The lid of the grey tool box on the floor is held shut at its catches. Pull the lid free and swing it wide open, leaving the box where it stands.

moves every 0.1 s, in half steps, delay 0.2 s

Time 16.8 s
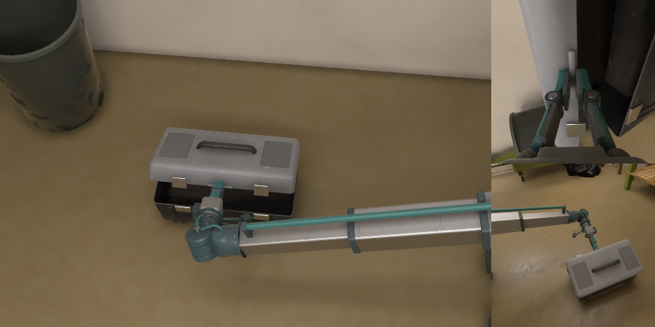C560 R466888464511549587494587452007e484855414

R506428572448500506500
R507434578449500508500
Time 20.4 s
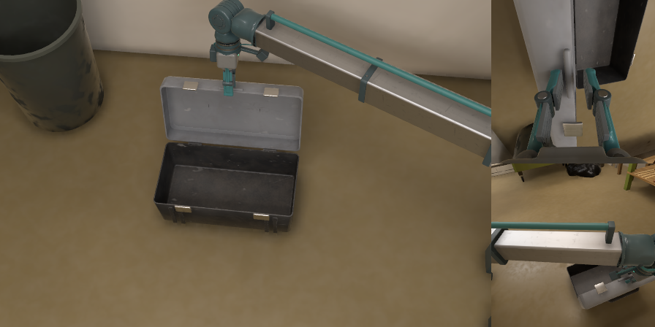C560 R474862528497597475488475404026e497807527

R520410495500500500540
R532388484500500500540
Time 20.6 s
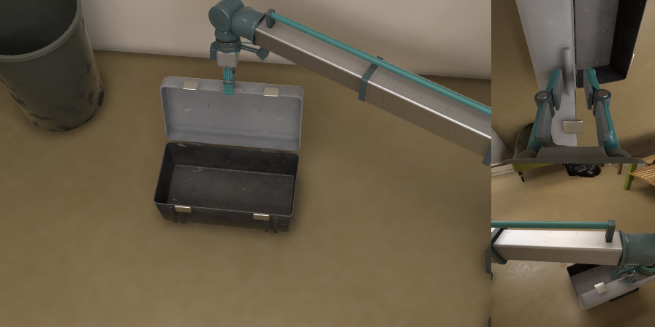C560 R474860528497597475488475404026e497805528

R540382473500500500540
R546386467500500500540
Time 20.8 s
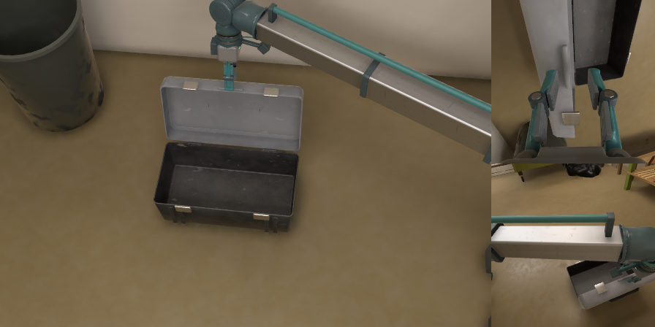C560 R476854528497597475488475404042e499799528

R545406466
R536430471
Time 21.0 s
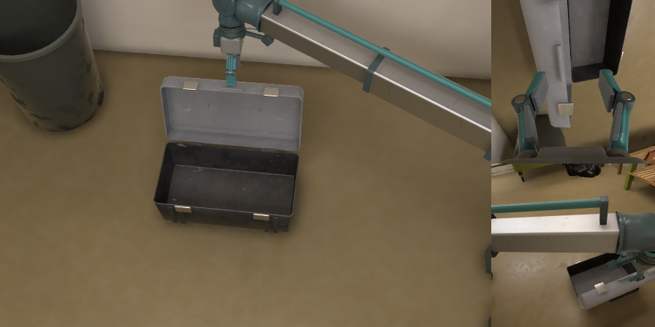C560 R479844526497597475488475404069e502790526

R524454477
hold
